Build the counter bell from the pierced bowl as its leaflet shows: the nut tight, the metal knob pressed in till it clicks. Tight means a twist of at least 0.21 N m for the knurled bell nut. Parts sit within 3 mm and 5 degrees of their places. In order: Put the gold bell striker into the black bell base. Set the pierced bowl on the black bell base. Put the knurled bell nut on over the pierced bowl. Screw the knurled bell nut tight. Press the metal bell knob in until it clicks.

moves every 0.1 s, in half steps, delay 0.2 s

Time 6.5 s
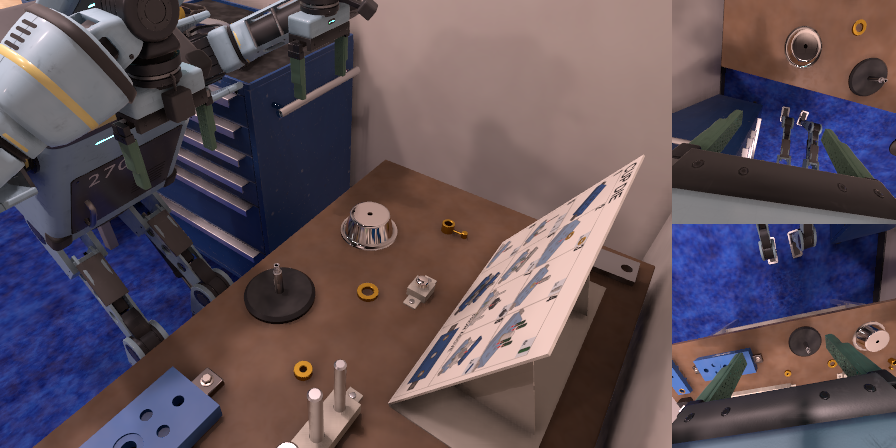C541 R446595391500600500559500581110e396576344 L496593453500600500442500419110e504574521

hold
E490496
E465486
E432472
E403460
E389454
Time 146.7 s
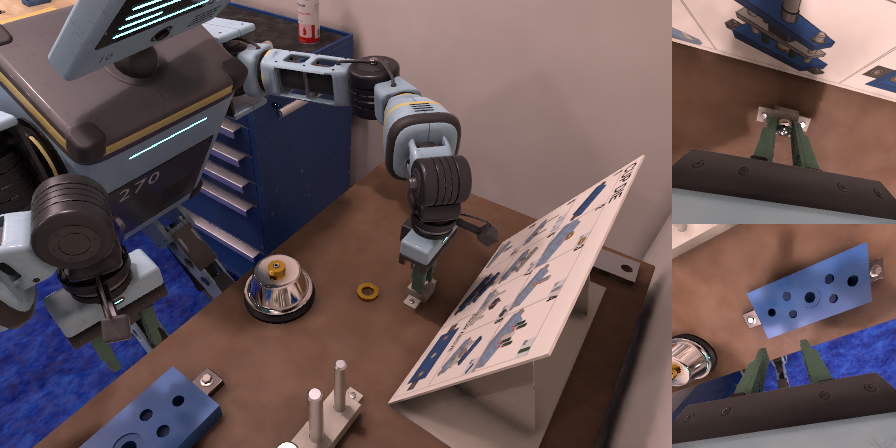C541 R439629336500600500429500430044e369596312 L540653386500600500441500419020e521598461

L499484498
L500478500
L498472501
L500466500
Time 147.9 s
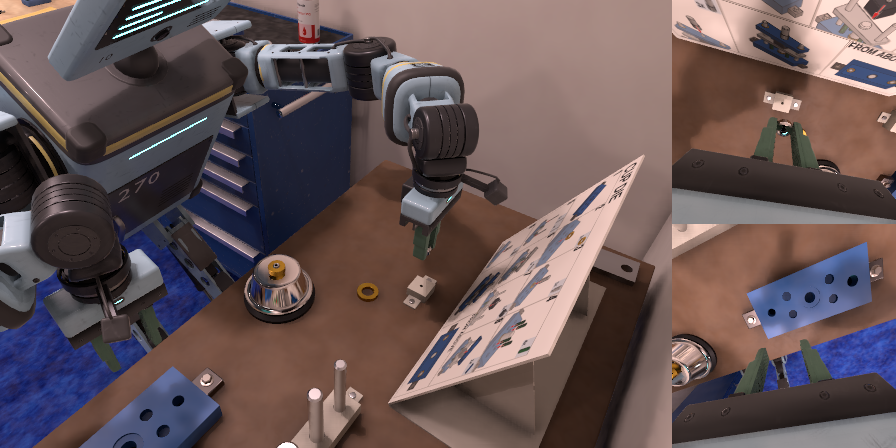C541 R439629336500600500429500430044e369596312 L538632386500600500441500419020e520588460

L446484497
L443492499e499486507
L442498497
L442500497
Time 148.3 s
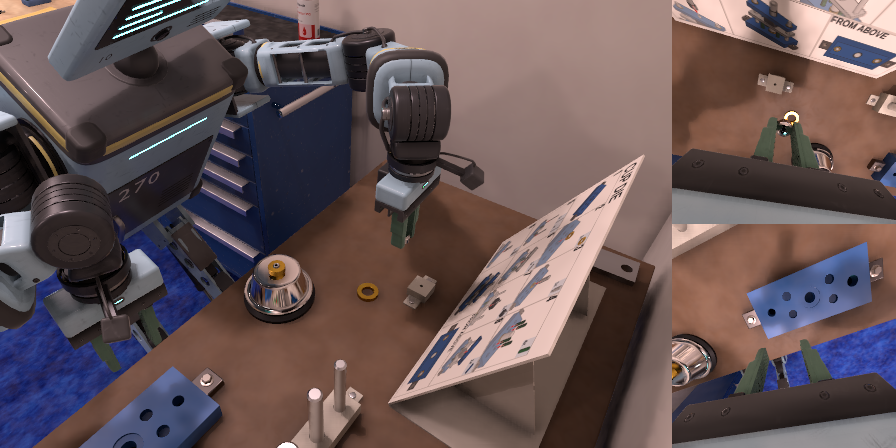C541 R439629336500600500429500430044e369596312 L527626385500600500441500419020e519584461

L442498497
L442498497
L442498497
L442498497
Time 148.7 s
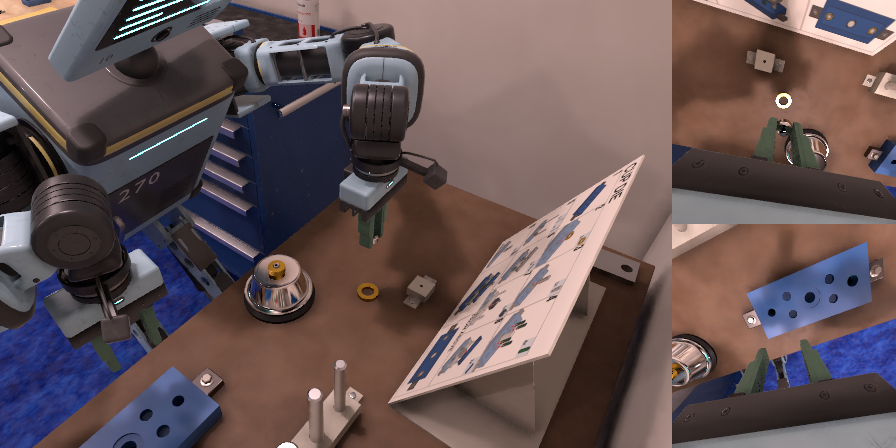C541 R439629336500600500429500430044e369596312 L515626385501600500441500419020e519583461

L442498497
L442500497
L442500497
L443498499498498501500
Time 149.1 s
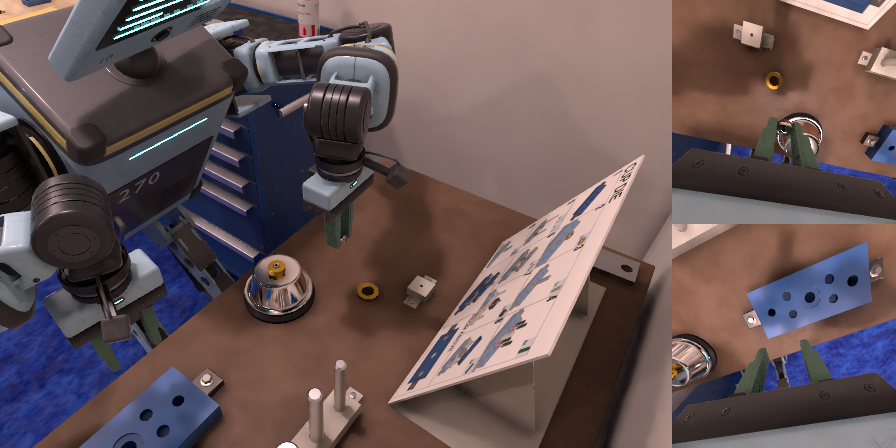C541 R439629336500600500429500430044e369596312 L502626385500600500441500419020e518582460

L443498499e490486490
L446498497
L451500497
L455506497
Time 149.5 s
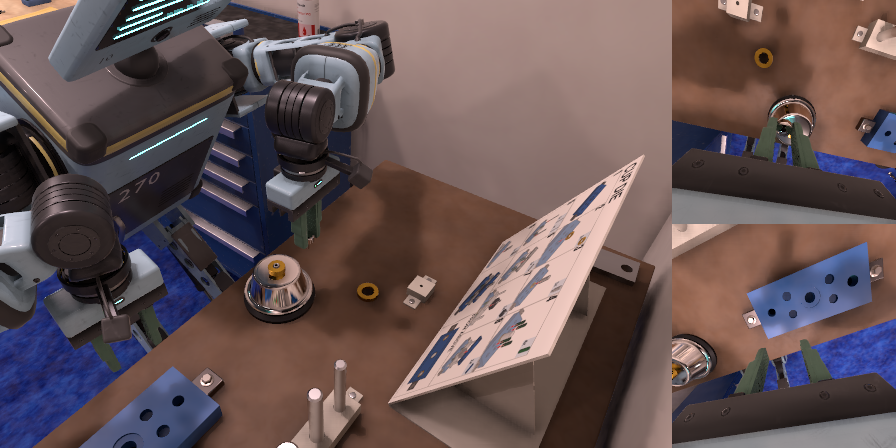C541 R439629336500600500429500430044e369596312 L490625384500600499442500419020e516580457

L461508499501500502500
L468512499
L477514499
L486516499
